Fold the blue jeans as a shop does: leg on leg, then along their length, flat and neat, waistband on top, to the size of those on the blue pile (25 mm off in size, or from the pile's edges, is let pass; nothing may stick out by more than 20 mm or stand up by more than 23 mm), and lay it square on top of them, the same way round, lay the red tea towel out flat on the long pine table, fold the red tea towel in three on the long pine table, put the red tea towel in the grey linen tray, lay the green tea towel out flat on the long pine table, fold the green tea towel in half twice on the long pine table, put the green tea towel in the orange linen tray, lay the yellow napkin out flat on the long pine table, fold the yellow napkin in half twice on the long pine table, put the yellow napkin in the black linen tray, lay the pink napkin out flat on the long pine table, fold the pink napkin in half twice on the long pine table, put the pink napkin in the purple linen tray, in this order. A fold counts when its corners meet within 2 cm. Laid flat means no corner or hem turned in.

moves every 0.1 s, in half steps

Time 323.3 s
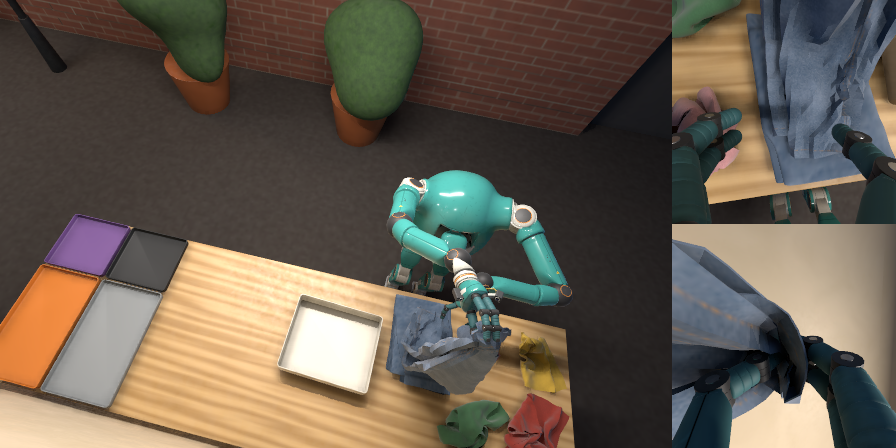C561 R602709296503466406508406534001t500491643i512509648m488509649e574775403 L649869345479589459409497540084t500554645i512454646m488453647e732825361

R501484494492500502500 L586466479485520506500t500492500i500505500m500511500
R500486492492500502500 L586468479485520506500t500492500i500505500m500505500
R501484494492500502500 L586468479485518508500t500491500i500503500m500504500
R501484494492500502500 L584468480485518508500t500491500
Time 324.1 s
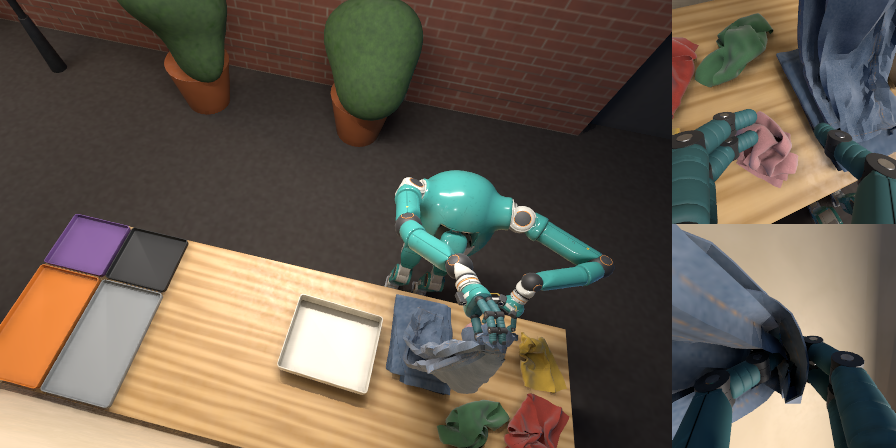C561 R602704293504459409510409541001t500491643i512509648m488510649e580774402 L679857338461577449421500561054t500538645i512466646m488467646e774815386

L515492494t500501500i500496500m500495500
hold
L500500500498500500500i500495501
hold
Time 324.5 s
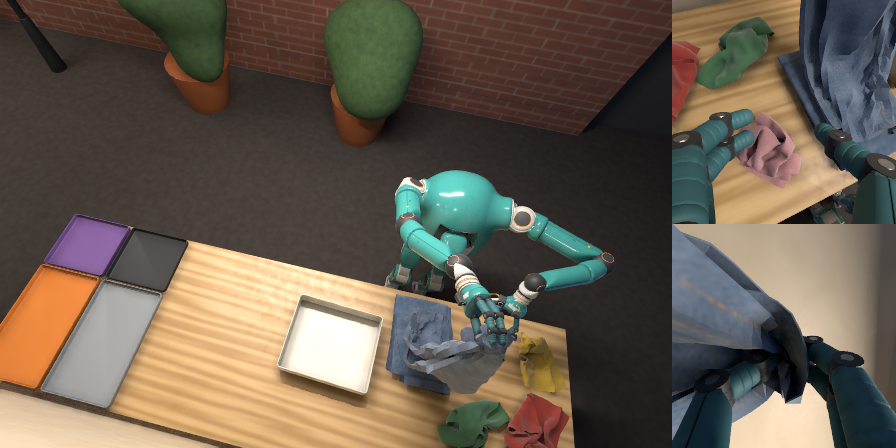C561 R602704292504459409510409541001t500491643i512509648m488510649e581774402 L680857337460576449421500562058t500538645i512463646m488463646e775813388

L500500502500500500500
hold
hold
R500498500498500500500
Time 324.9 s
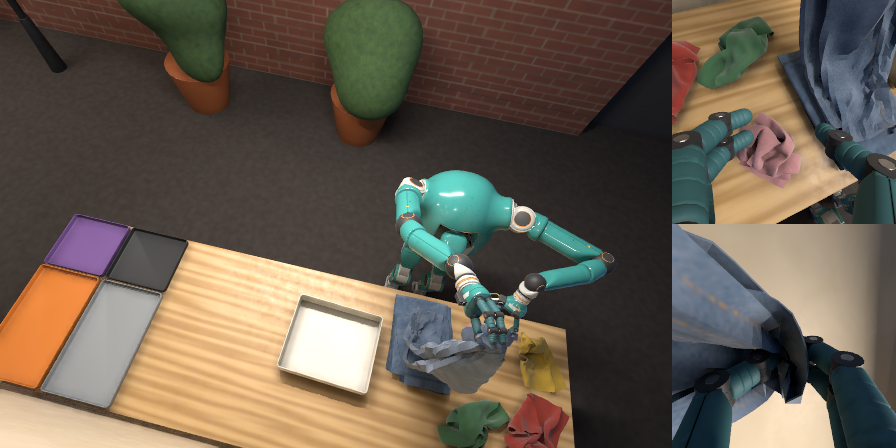C561 R602704293504459409510409541001t500491643i512509648m488510649e581774402 L680857337460576449421500562059t500539645i512462647m488463646e775813388

hold
hold
hold
hold
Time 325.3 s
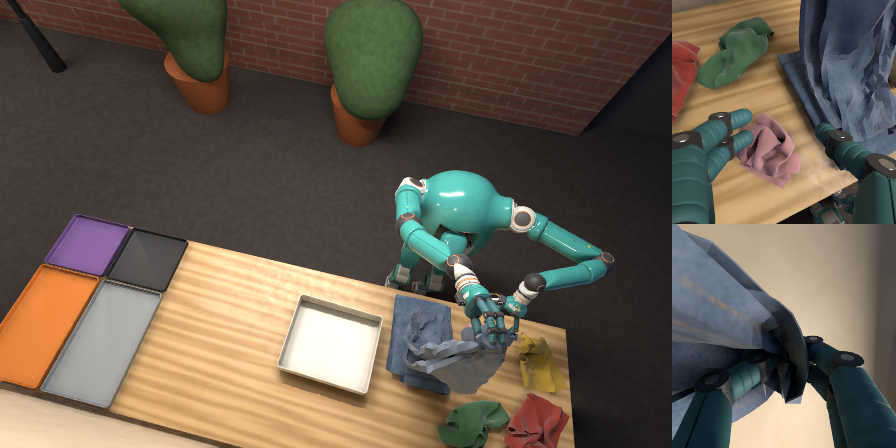C561 R602704292504459409510410541001t500491643i512509648m488510649e581774402 L680857337460576449421500562059t500539645i512462647m488463646e775813388

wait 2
B501500500
B510501500
B523502500
B532502501
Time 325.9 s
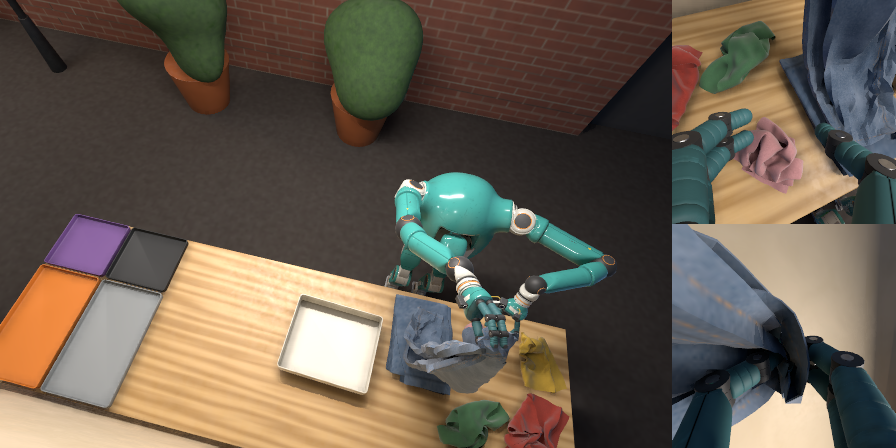C561 R601702288504458409510410542001t500491643i512509648m488510649e580774397 L680856332460576449421500562059t500539645i512462647m488463646e775813384

B532502501
B520502500
hold
hold
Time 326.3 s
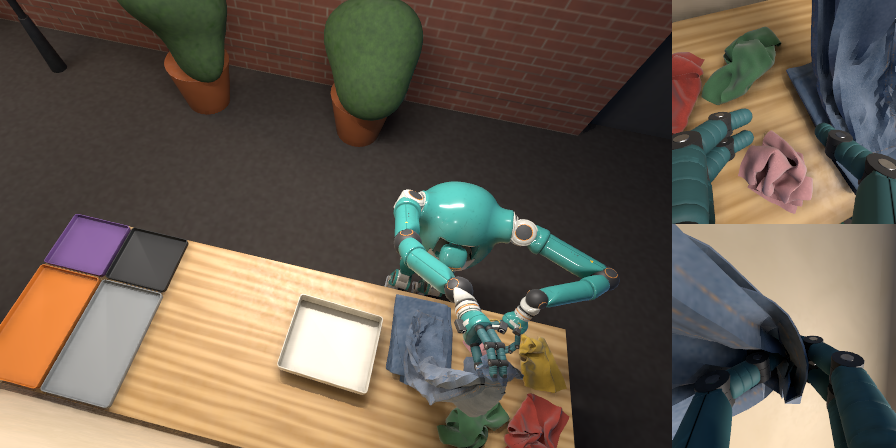C561 R600704278504459409510410541001t500491643i512509648m488510649e579774388 L678857323460577450421499562059t500539645i512462647m488463646e773814374

hold
hold
hold
hold
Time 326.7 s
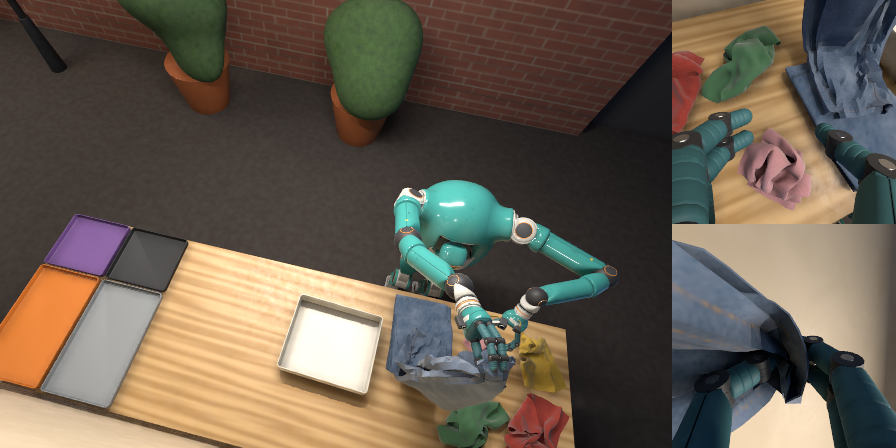C561 R600705278504459409510409541001t500491643i512509648m488510649e579774389 L678857324460577450421499562059t500539645i512462647m488463646e774814375

hold
hold
hold
R500498498 L500500498
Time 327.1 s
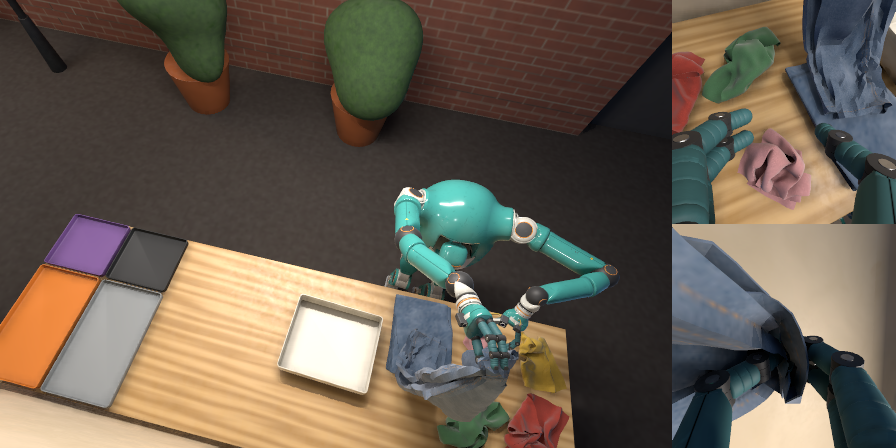C561 R600704280504459409510410541001t500491643i512509648m488510649e579774389 L679857324460576449421500562059t500539645i512462647m488463646e774813375

hold
R501494504 L500498502
hold
hold
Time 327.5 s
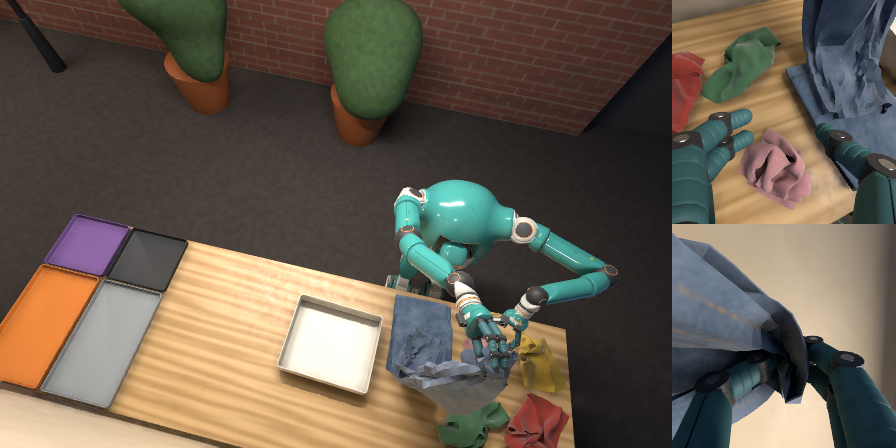C561 R600703280504459409510410542001t500491643i512509648m488510649e579774389 L679857324460576449421500562059t500539645i512462647m488463646e774813375

hold
hold
hold
hold
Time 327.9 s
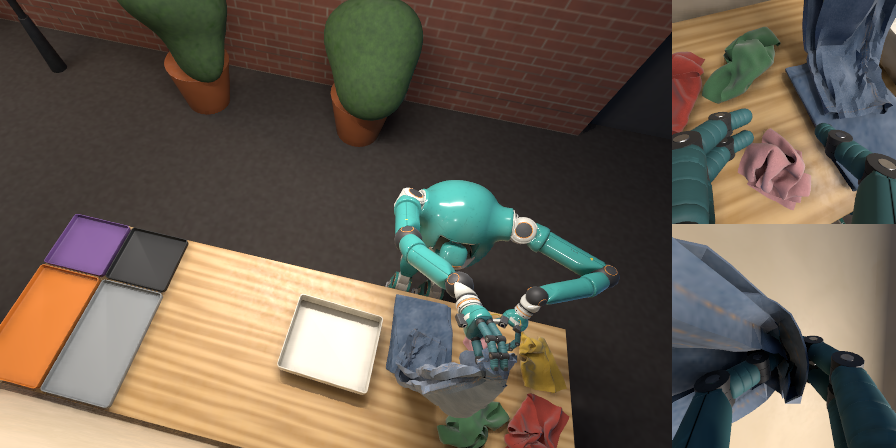C561 R600703280504459409510410541001t500491643i512509648m488510649e579774389 L679857324460576449421500562059t500539645i512462647m488463646e774813375

hold
hold
hold
hold
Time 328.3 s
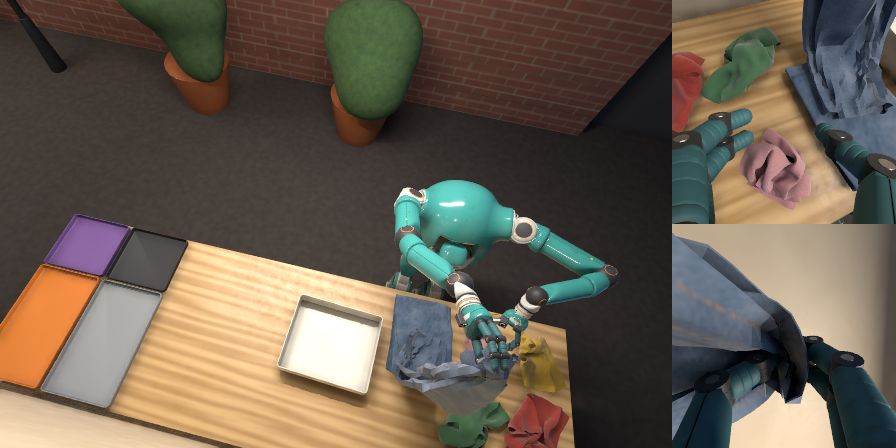C561 R600703280504459409510410541001t500491643i512509648m488510649e579774389 L679857324460576449421500562059t500539645i512462647m488463646e774813375

hold
hold
hold
hold
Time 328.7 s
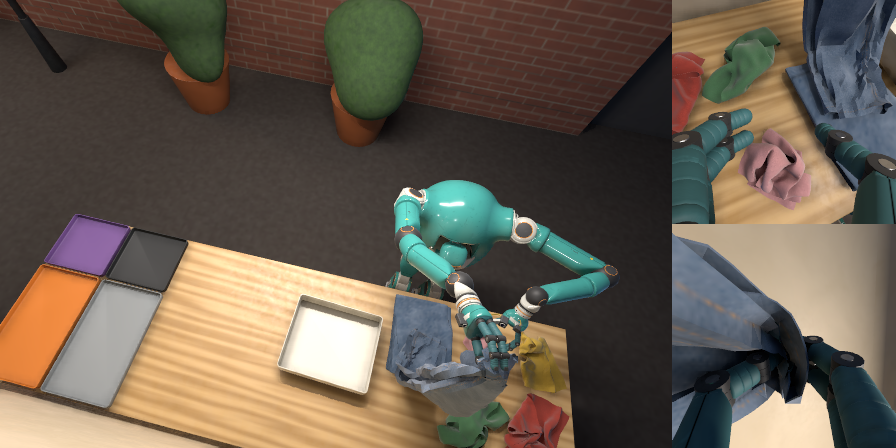C561 R600703280504459409510410541001t500491643i512509648m488510649e579774389 L679857324460576449421500562059t500539645i512462647m488463646e774813375

hold
hold
hold
hold
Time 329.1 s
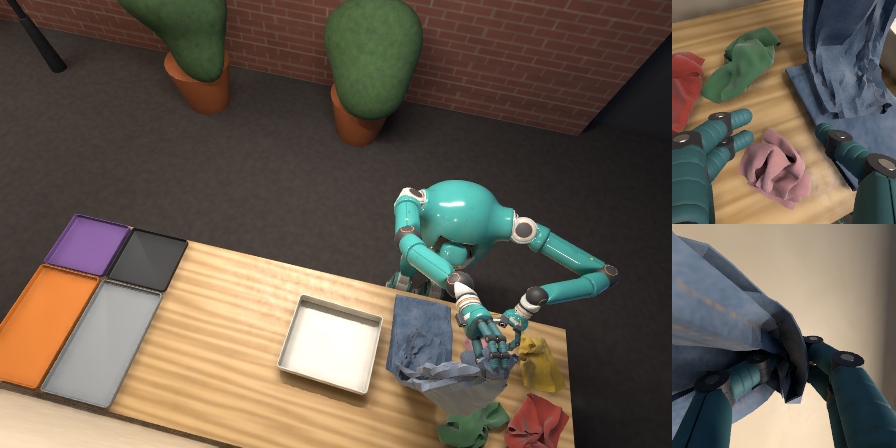C561 R600703280504459409510410541001t500491643i512509648m488510649e579774389 L679857324460576449421500562059t500539645i512462647m488463646e774813375

hold
hold
R500500502 L488504503502498500500t500507500i500494500m500493500
R500502502 L474508504505496497500
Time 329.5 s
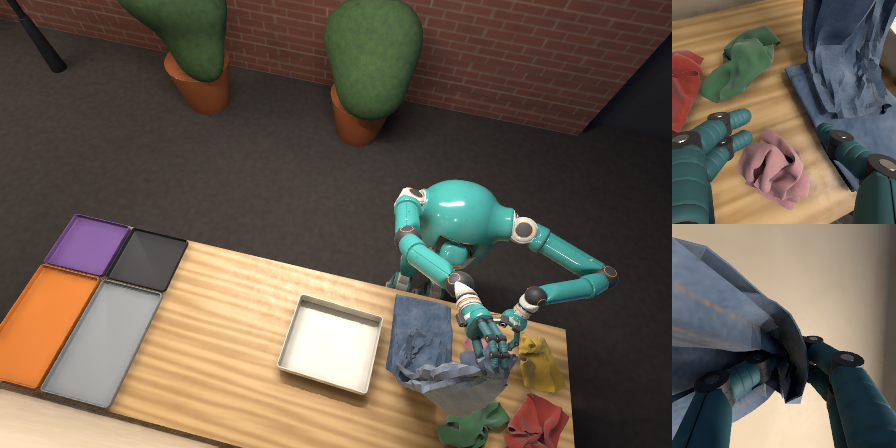C561 R600704280505459409510410542001t500491643i512509648m488510649e579774389 L677857324461577450421499561065t500542645i512460647m488460646e773814374

R500504502500500500500 L454514505509494494500
R499504504502500500500 L438520507513492493500
R500506508502500500500 L424524508514488490500
R498508511504500499500 L416524508516486490500i500499500
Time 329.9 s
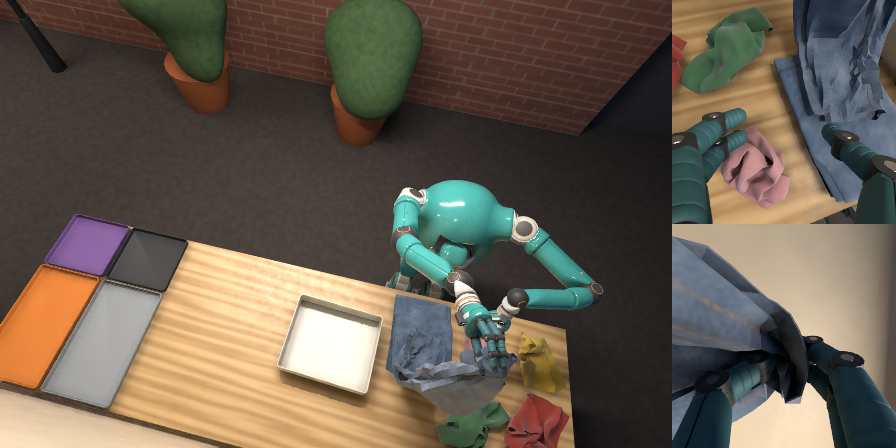C561 R600706281504461408510409540001t500491643i512509648m488510649e576775389 L663862326469584455416499555072t500545645i512456647m488456646e758820360

R500510510 L416528508518486489500
R500510510502500500500 L422534509520486489500
R502512508504500499500 L426536508520486489500
R504510507504500499500 L429534505518486489500
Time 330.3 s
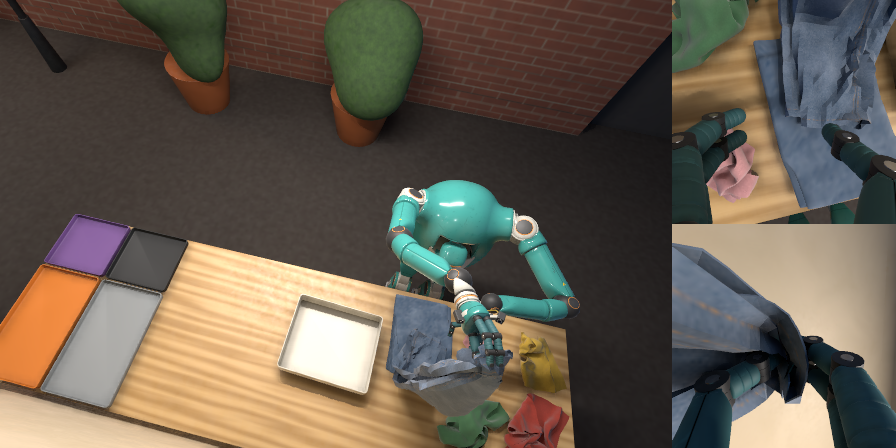C561 R600709282504464407509407536001t500491643i512509648m488510649e572776390 L646870327481592466411498545073t500545645i512456647m488456646e734824349

R502510510502500500500 L433532504518486489500
R500510510502500500500 L437530505518486489500
R500510508504500499500 L441532502520486489500
R500510508504500499500 L444534497522486490500
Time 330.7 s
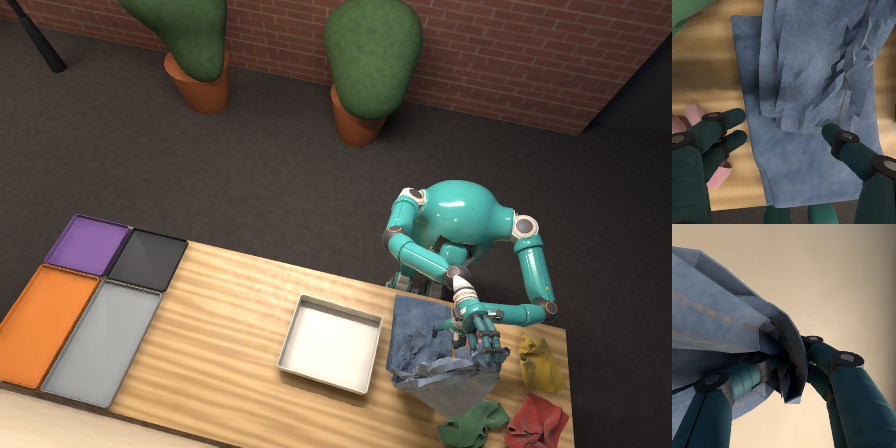C561 R600711284504467406509406534001t500491643i512509648m488510649e569777390 L633877328492597479406500535073t500545645i512456647m488456646e714827346

R502512510504500499500 L443534495525486492500
R502512510 L448534496525484492500
R502510508502500500500 L460540495523486492500
R499510506504500499500 L475548492519488495500
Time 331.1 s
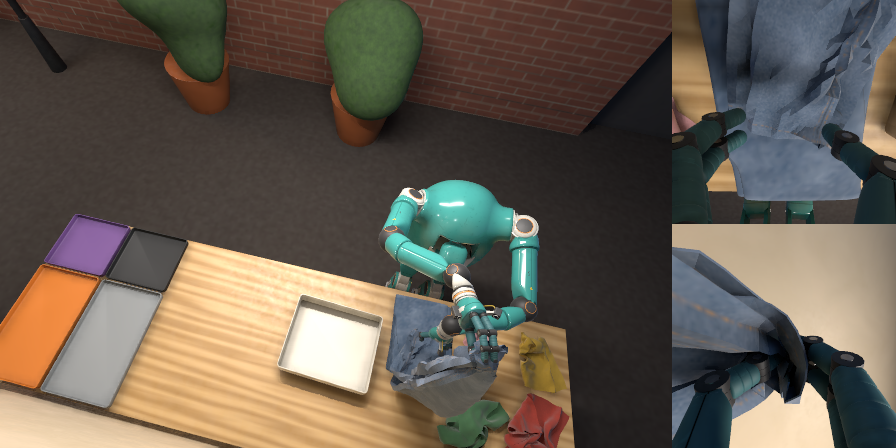C561 R600715286503469405508405531001t500491643i512509648m488510649e566778391 L623885327499600497403500525073t500545645i512456647m488456646e697830347

R501508506504500499500 L488554495512494497500
R501504506 L498554499
R501502506502500500500 L502544500
L504532499
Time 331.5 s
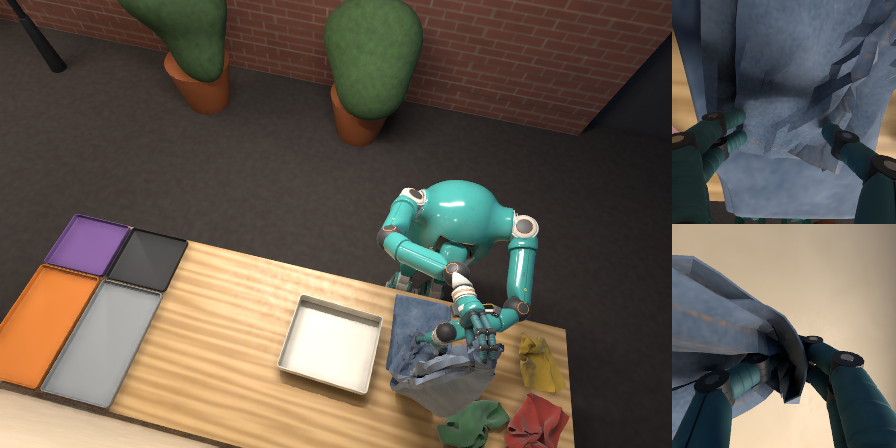C561 R601716287503472404507404529001t500491643i512509648m488509649e565778391 L623896326500600500403500523073t500545645i512456647m488456646e694836349

L500516500
hold
L500500502
R500498502
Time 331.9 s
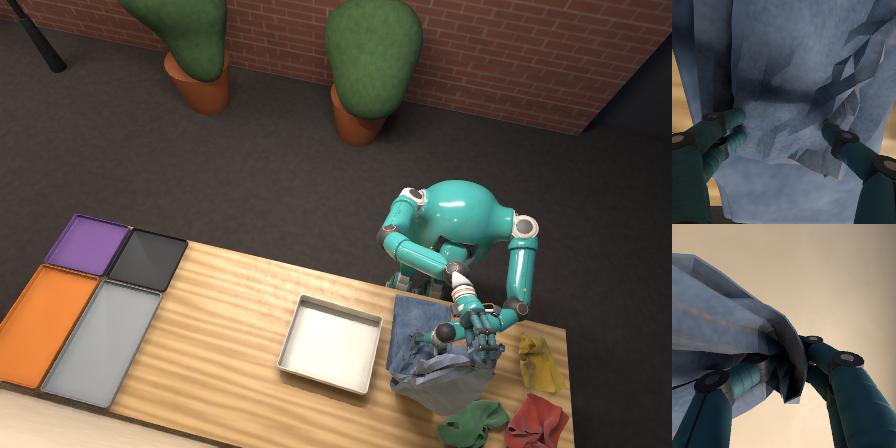C561 R600716287503472404507404528001t500491643i512509648m488509649e565778392 L622897326500600500403500523073t500545645i512456647m488456646e694837349

hold
hold
hold
hold
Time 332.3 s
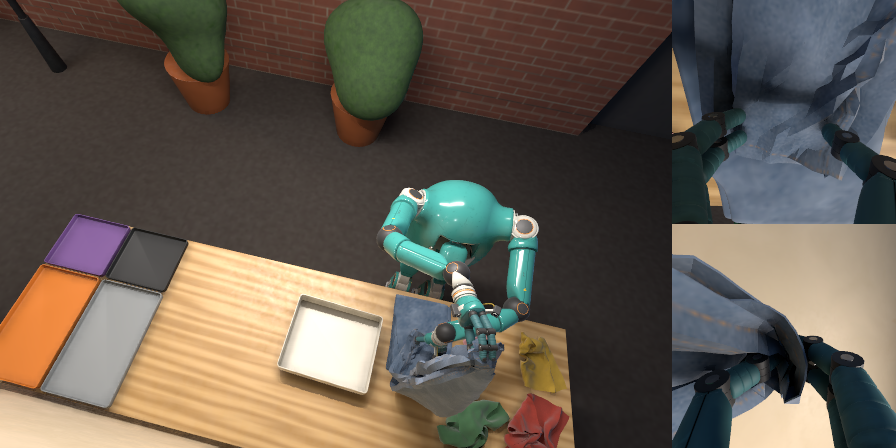C561 R600716287503472404507404528001t500491643i512509648m488509649e565778392 L623897326500600500403500523073t500545645i512456647m488456646e694837349

hold
hold
L500500500
L500502500
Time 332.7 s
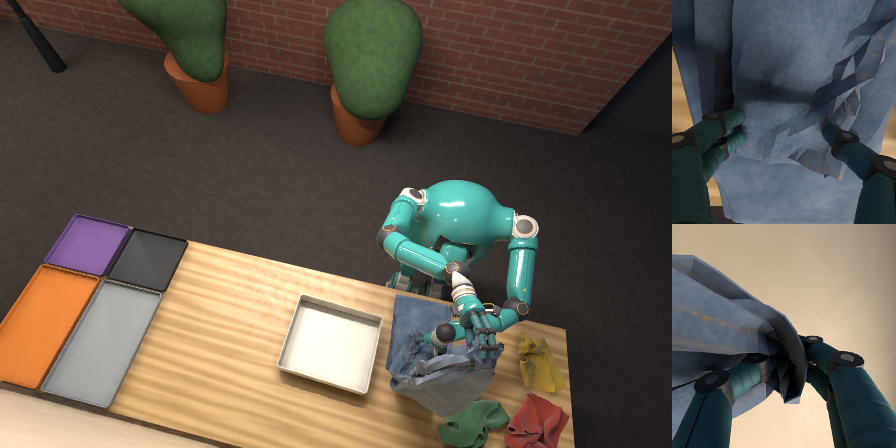C561 R600716287503472404507404528001t500491643i512509648m488509649e565778392 L623897326500600500403500523073t500545645i512456647m488456646e694837349

L500504500
L500506500
L500506502
L500504502
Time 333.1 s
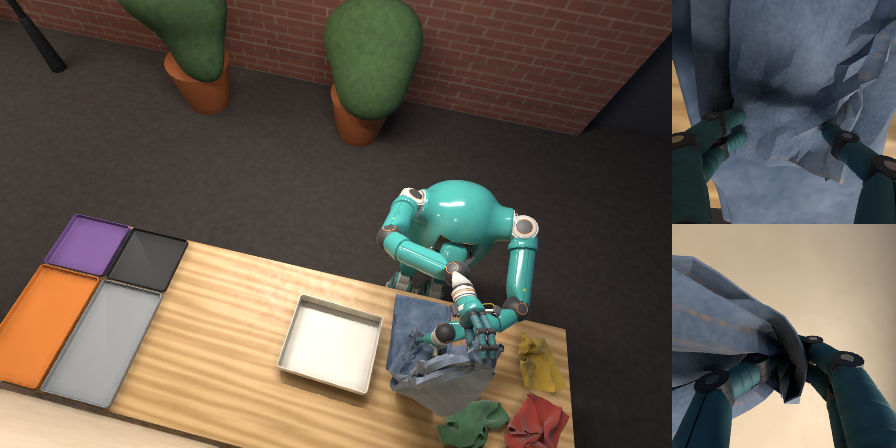C561 R600716287503472404507404528001t500491643i512509648m488509649e565778392 L623899326500600500403500523073t500545645i512456647m488456646e694837349

L500504500
L500504500
L500504502
L500504500
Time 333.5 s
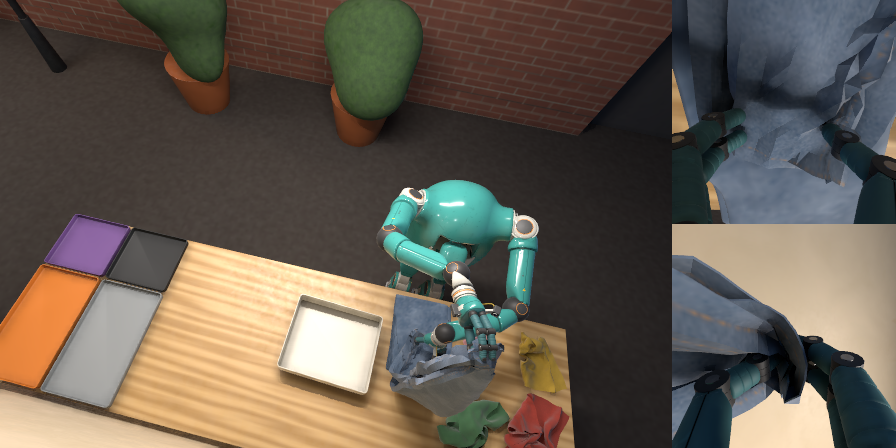C561 R600716287503472404507404529001t500491643i512509648m488509649e565778392 L623899326500600500403500523073t500545645i512456647m488456646e694838349

L500506500
hold
hold
hold
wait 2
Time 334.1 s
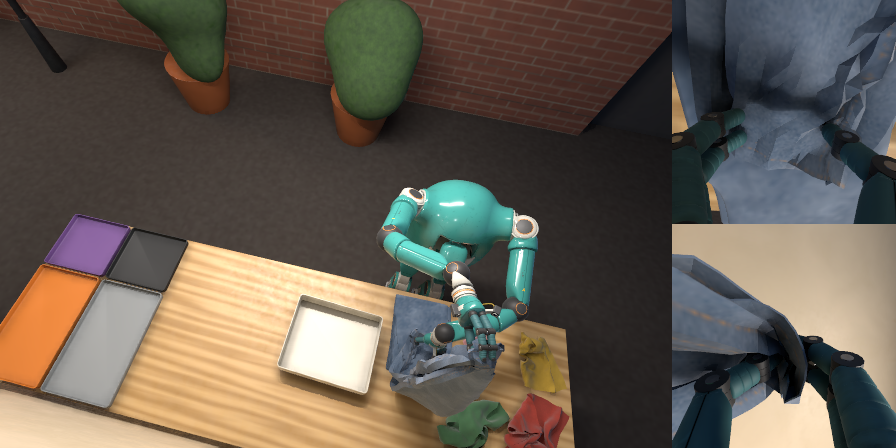C561 R600716287503472404507404528001t500491643i512509648m488509649e565778392 L623900326500600500403500523073t500545645i512455646m488456646e693838349

hold
hold
L502502508
L504502517500498502500
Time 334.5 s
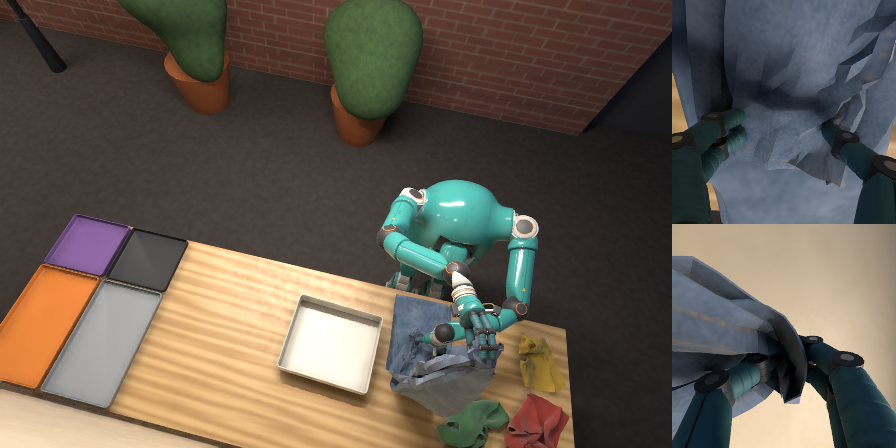C561 R600716287503472404507404528001t500491643i512509648m488509649e565778392 L623900327500600500403500523073t500545645i512455646m488456646e694838349

L506502523
L504500526
L504502526
L504502524502500500500i500501500
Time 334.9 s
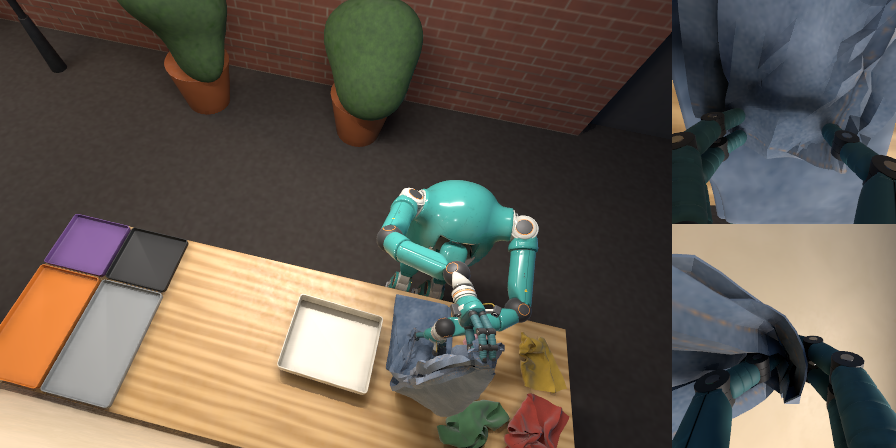C561 R601716287503472404507404529001t500491643i512509648m488509649e565778392 L624900332500600500403500523073t500545645i512455647m488456646e697839349

L504502524
L504502526
L504504526t500500501
L504502526
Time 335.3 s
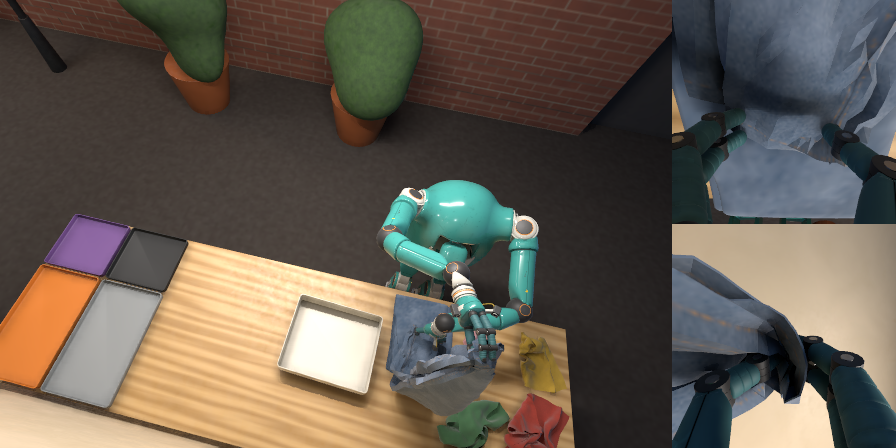C561 R600716287503472404507404528001t500491643i512509648m488509649e565778392 L624901337500600500403500522073t500545645i512456647m488456646e698840349

L504502526
L504502524
L504502524
L504502524
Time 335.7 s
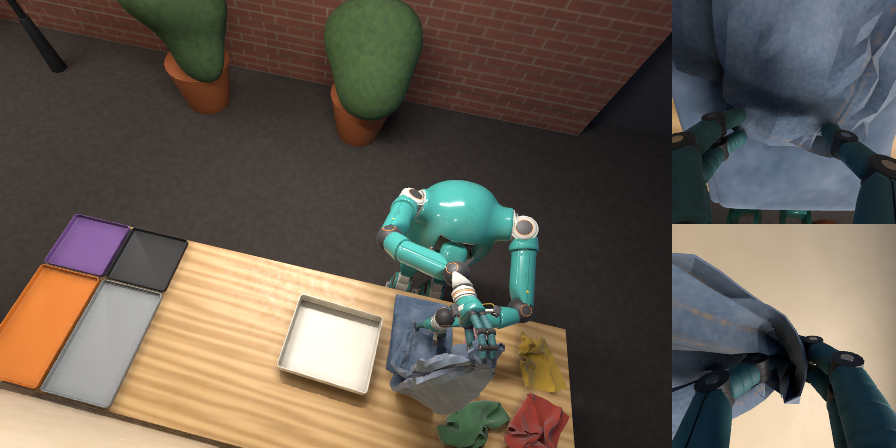C561 R600716287503472404507404528001t500491643i512509648m488509649e565778392 L625901342500600500403500522072t500545646i512456647m488456646e700841349

L504502526
L504502526
L504504526i500500501
L504504526
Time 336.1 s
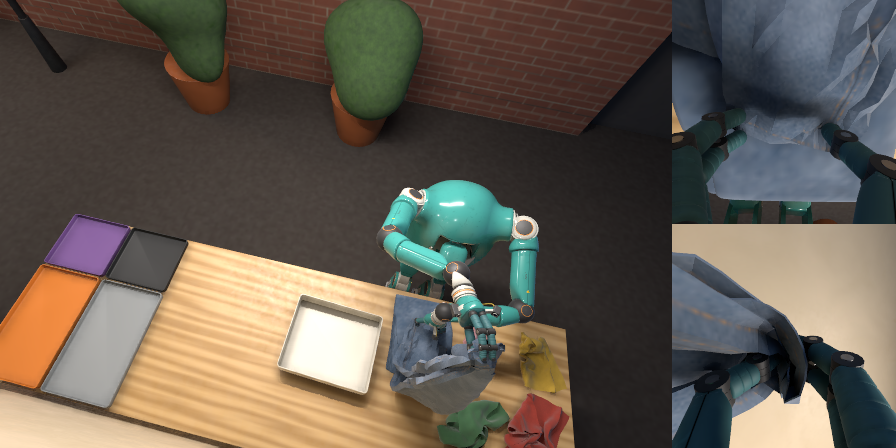C561 R600716287503472404507404529001t500491643i512509648m488509649e565778392 L626901348500600500403500522072t500545646i512456647m488456646e701841349

L504504526
L504504526t500500499
L503504520i500499500
hold
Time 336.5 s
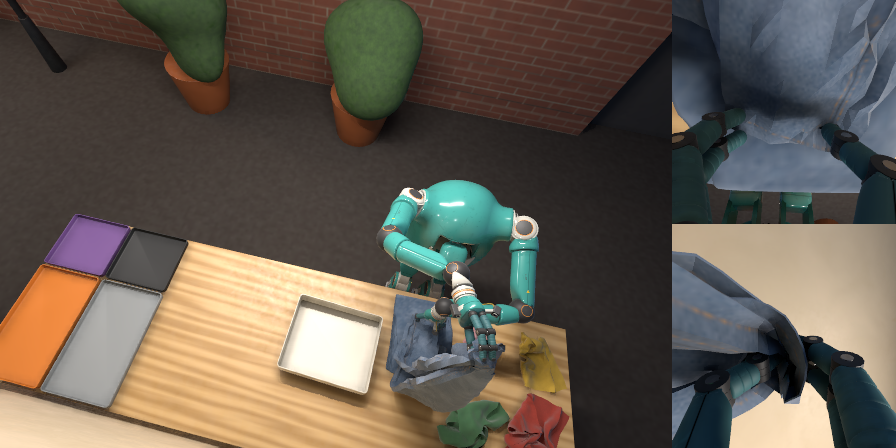C561 R600716287503472404507404528001t500491643i512509648m488509649e565778392 L627901352500600500403500522073t500545645i512456647m488456646e701842349

Lt500501500
hold
hold
hold
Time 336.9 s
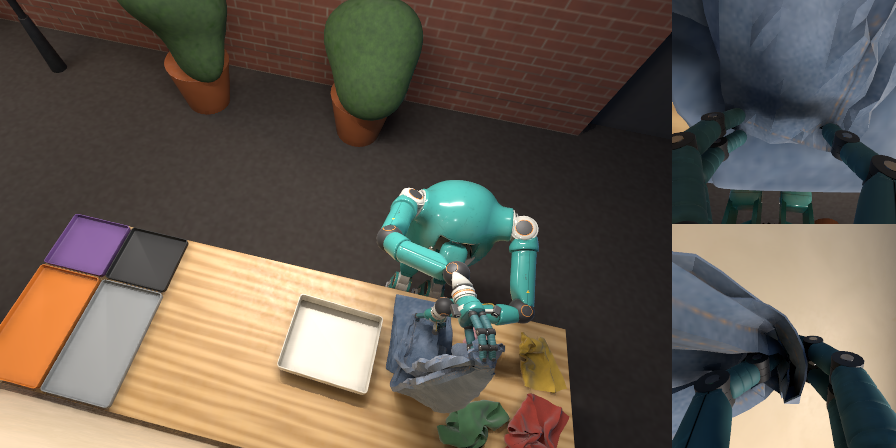C561 R600716287503472404507404528001t500491643i512509648m488509649e565778392 L627901352500600500403500523073t500546645i512456647m488456646e701842349

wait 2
Li500500501
Li500501500
Li500501500
Li500500499
Li500499500
Lt500500501i500500501
Li500500501
hold
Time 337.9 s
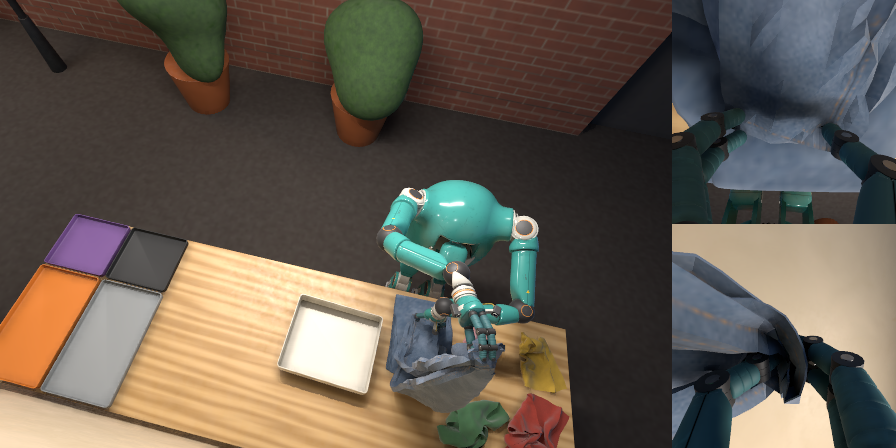C561 R600716287503472404507404529001t500491643i512509648m488509649e565778392 L627901352500600500403500522073t500545646i512456647m488456646e701842349

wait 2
L501492504
L501476506
L502454501t500500499
L506436499
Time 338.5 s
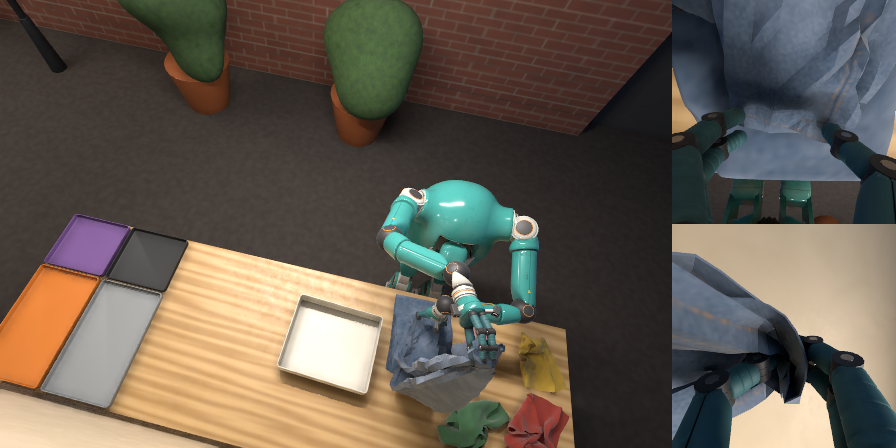C561 R600716287503472404507404529001t500491643i512509648m488509649e565778392 L627896353500600500403500523073t500546646i512455647m488456646e702840348

L510428498
L516430498498502500500
L521444495493508504500
L527458493487512507500
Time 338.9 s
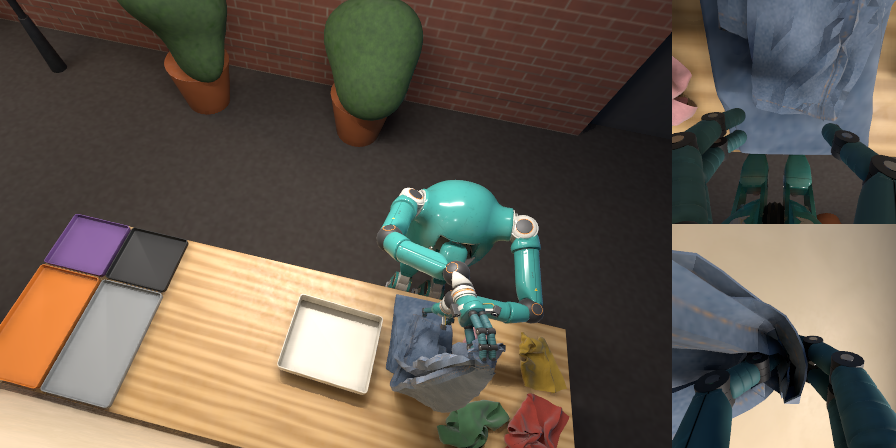C561 R600716287503472404507404529001t500491643i512509648m488509649e565778392 L630882352498600498403499525073t500546645i512456647m488456646e705832346

L537468491484516510500
L543472490482518511500
L550478484480520511500
L555480481478520511500
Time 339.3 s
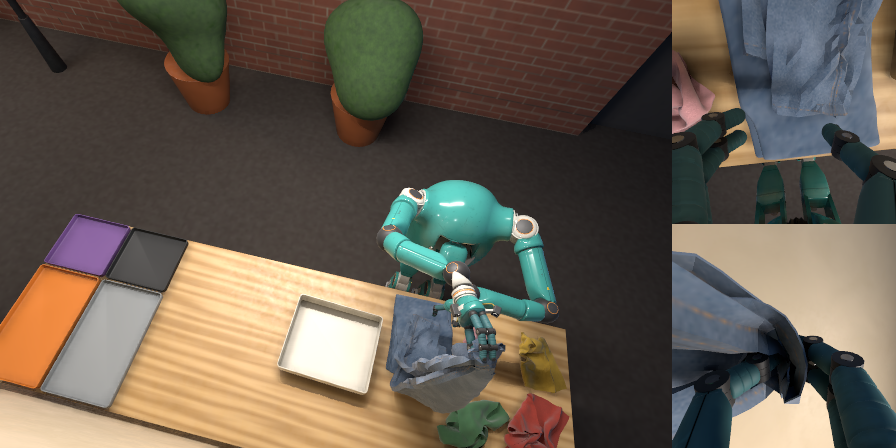C561 R600716287503472404507404529001t500491643i512509648m488509649e565778392 L639875349489598485408496538073t500546645i512456647m488456646e718828346

L564484476478520511500
L573486472478520511500
L583490470480520511500
L589492468480520511500
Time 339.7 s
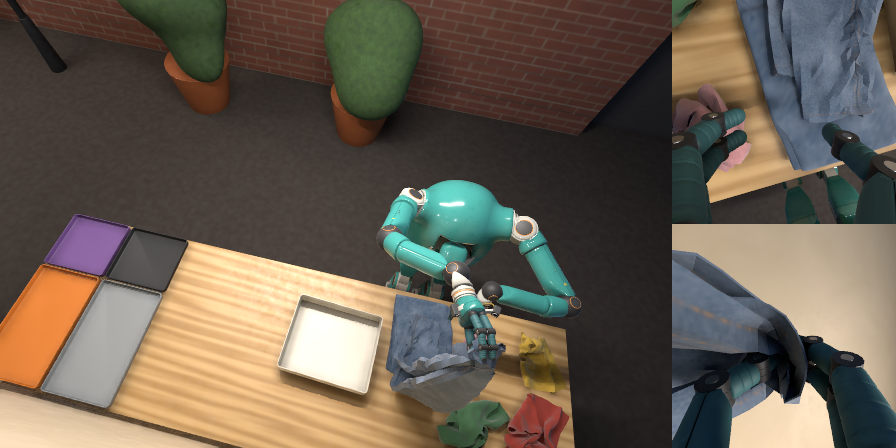C561 R600716287503472404507404529001t500491643i512509648m488509649e565778392 L654872343477593471415495552073t500546645i512456647m488456646e741826351

L592494463478518511500
L595494460478518511500
L590496464481518509500
L581496468485514508500
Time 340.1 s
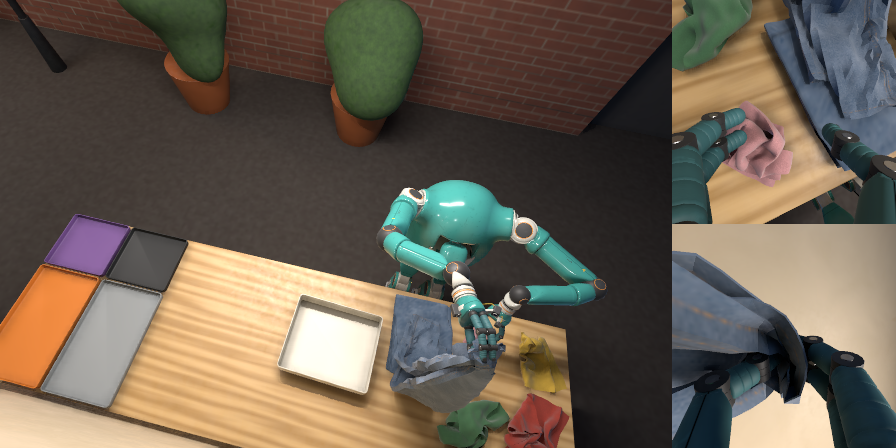C561 R601716287503472404507404529001t500491643i512509648m488509649e565778392 L674871335466586462423498564073t500546645i512456647m488456646e768822369

L562496475489510507500
L543498483493506504500
L523498492496504501500
hold
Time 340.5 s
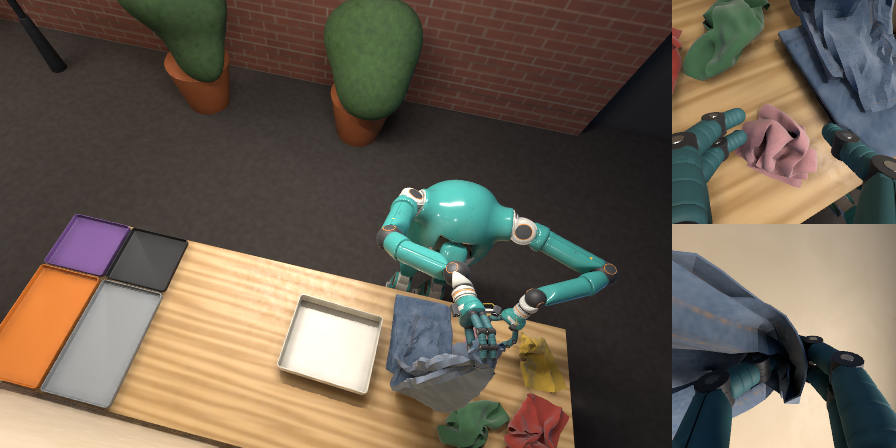C561 R601716287503472404507404529001t500491643i512509648m488509649e565778392 L684870331461582459427500569073t500546645i512456647m488456646e777817380

hold
hold
hold
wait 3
R501492504498500500500
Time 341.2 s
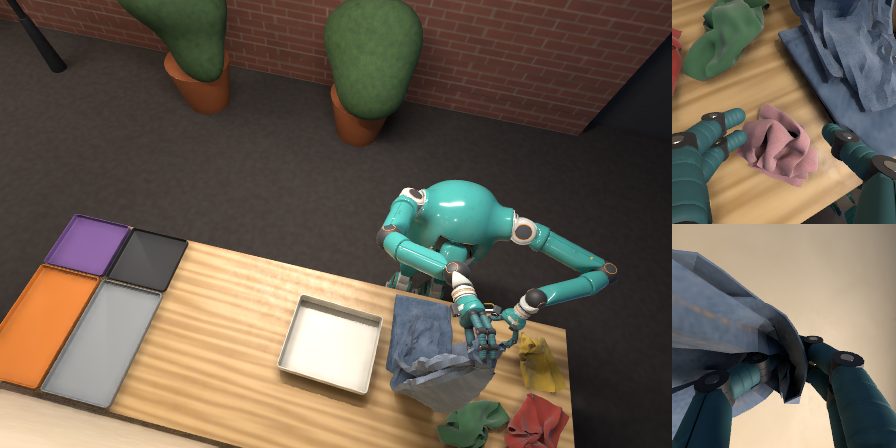C561 R600716287503472404507404529001t500491643i512509648m488509649e565778392 L684870331461582459427500569073t500546645i512456647m488456646e777817380

R502484508496500501500
R503474514494500501500
R504466517494500499500
R506456523492500500500
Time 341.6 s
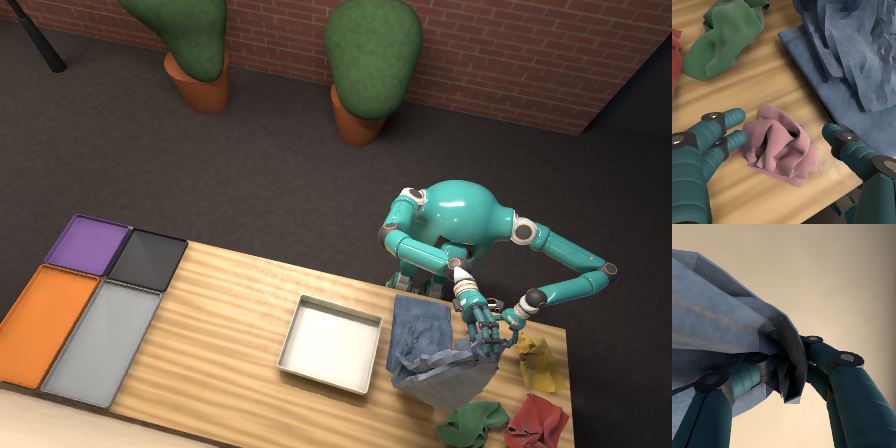C561 R601710290503468405507406532001t500491643i512509648m488510649e565776392 L684870331461582459427500569073t500546645i512456647m488456646e777817380

R509450527490498502500
R509446529490498502500
R509446531490500502500
R511448530490500502500
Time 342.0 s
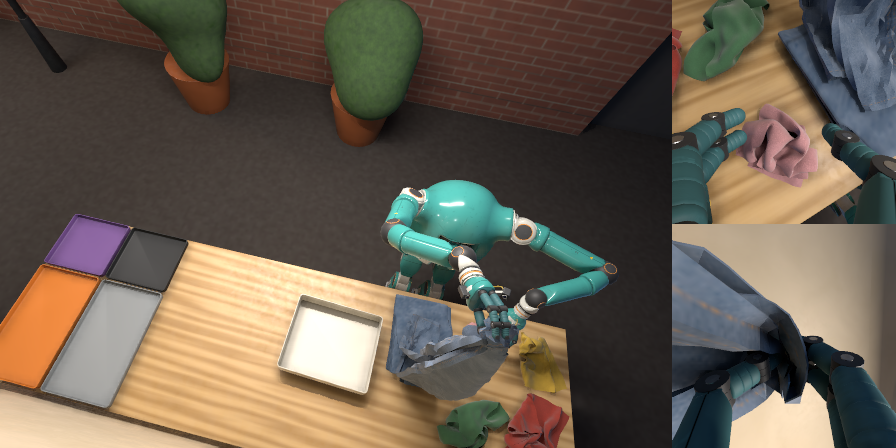C561 R603699296504462408509408538001t500491643i512509648m488510649e567772395 L684870331461582459427500569073t500546645i512456647m488456646e777817380

R511448530490500502500
R509450531490500502500
R508452531490500502500
R508454531488500503500
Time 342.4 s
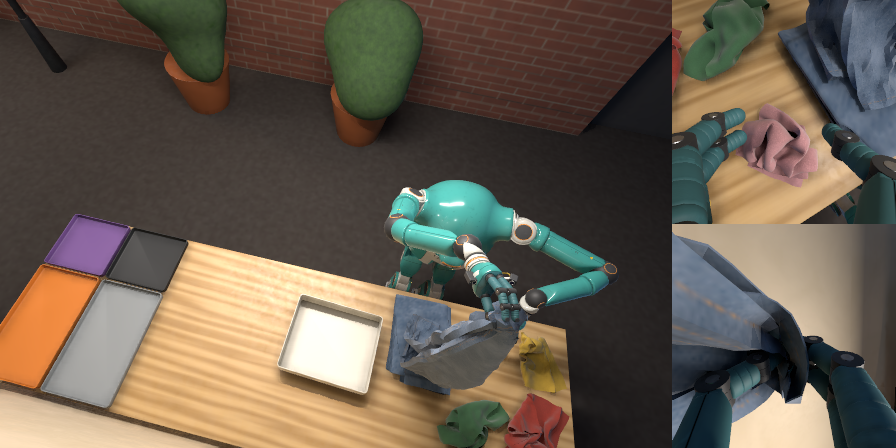C561 R605689303505456410510411544001t500491643i512509648m488510649e570768397 L684870331461582459427500569073t500546645i512456647m488456646e777817380

R508452533488500503500
R508452535490500502500
R511454538490500502500
R509454537490500502500
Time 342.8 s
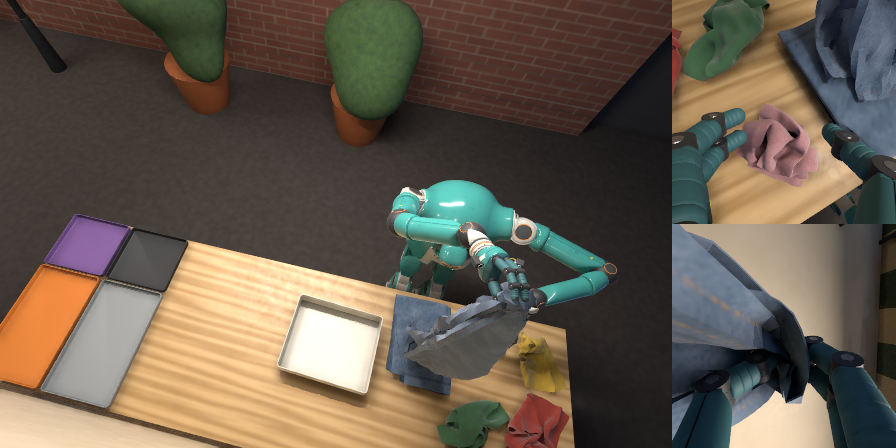C561 R607679310506451413512414550001t500491643i512509648m488510649e571764400 L684870331461582459427500569073t500546645i512456647m488456646e777817380

R504454534490500502500
R505454536488498503500
R507458535490498502500
R507456537490500502500
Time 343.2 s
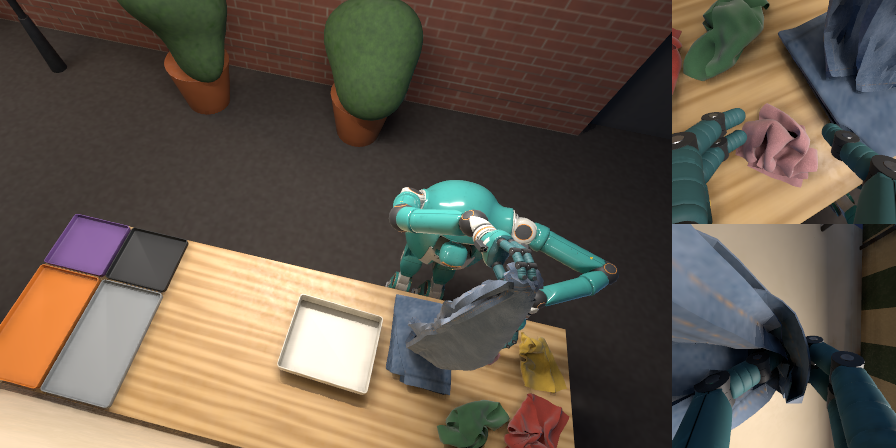C561 R608670318507445417513417555001t500491643i512509648m488510649e573760403 L684870331461582459427500569073t500546645i512456647m488456646e777817380

R509456539490500502500
R511456538490500502500
R511456538490500502500
R510456541490500502500
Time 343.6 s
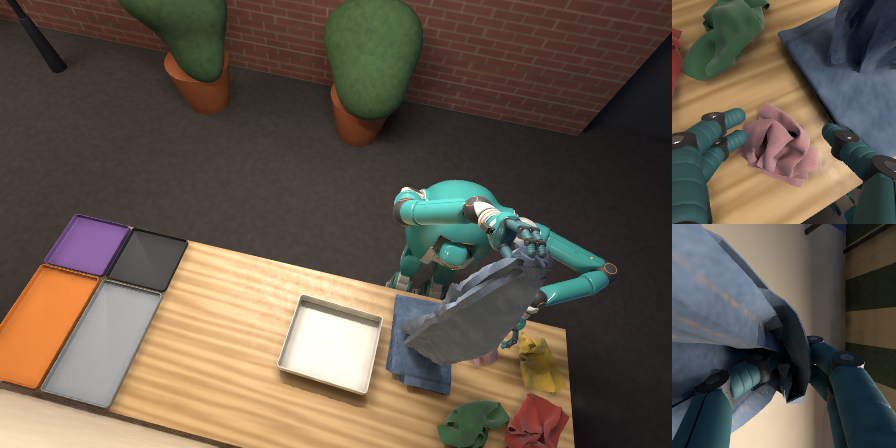C561 R610661326508441420514421560001t500491643i512509648m488510649e576756406 L684870331461582459427500569073t500546645i512456647m488456646e777817380

R510458541492500502500
R510458543492500502500
R509456545490500502500
R509460547490500502500t500522489
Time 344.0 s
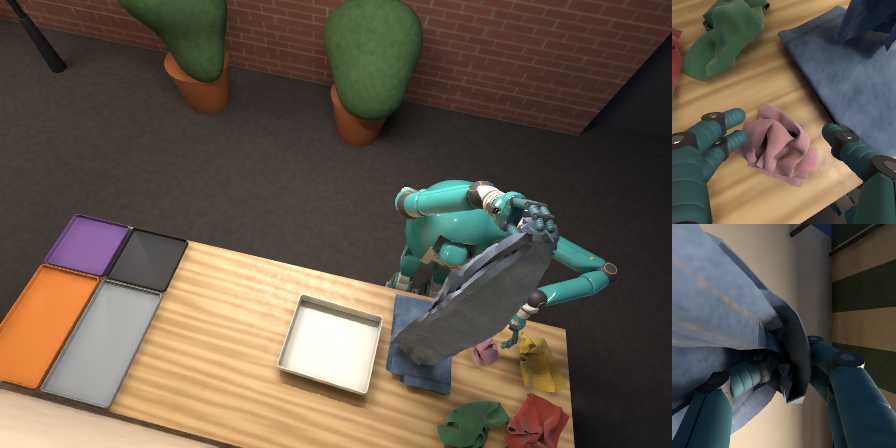C561 R612652336509436423515425564001t500491643i512509648m488510649e579752410 L684870331461582459427500569073t500546645i512456647m488456646e777817380

R509466547490500502500
R511470545492500502500e507492511
R511476545492500500500
R513484546492500502500
